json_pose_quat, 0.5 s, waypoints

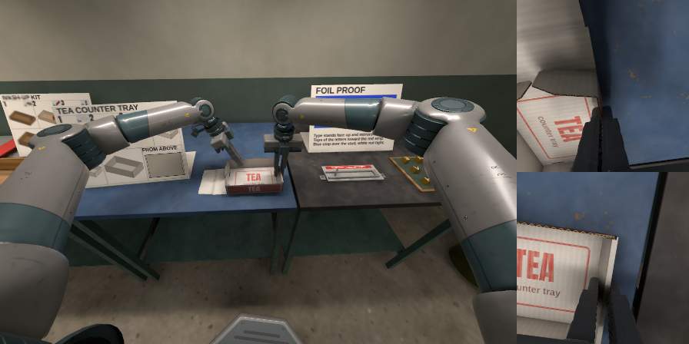R 646 -24 34, 0 1 -100, 14 -99 -1, 12. L 692 140 37, 6 -43 -90, 99 14 0, 1. Base. Head 6 43. Camera 139 9 510, 72 7 -69, 10 -100 0
{"right": {"position": [0.646, -0.024, 0.034], "rotation": [0.006, -0.997, -0.072, -0.001], "gripper": 0.012}, "left": {"position": [0.692, 0.140, 0.037], "rotation": [0.167, 0.639, 0.737, -0.145], "gripper": 0.001}, "base": [0.000, 0.000, 0.000], "head": [0.097, 0.750]}

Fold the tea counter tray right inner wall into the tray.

{"right": {"position": [0.647, -0.026, 0.038], "rotation": [0.001, -0.997, -0.072, -0.001], "gripper": 0.005}, "left": {"position": [0.692, 0.142, 0.037], "rotation": [0.163, 0.641, 0.737, -0.142], "gripper": 0.000}}
